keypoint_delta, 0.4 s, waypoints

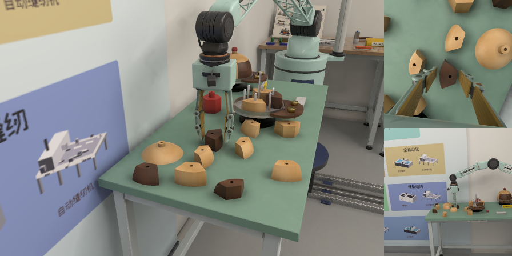R 62 466 938, 0 100 0, -95 0 31, 72. Base. Camera 512, -1 43 90, 100 2 0

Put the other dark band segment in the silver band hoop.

R500500500462500512538500488 B500500500
